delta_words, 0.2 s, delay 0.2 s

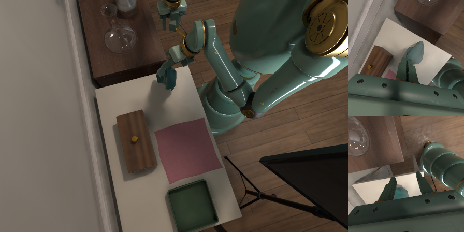R -12 703 631, -7 100 -2, 96 7 28, 50. L -14 652 404, -51 86 5, 72 39 57, 3. Base. Camera 1738, 0 96 28, 100 0 0

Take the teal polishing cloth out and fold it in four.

L right 0 open 2 B500500500
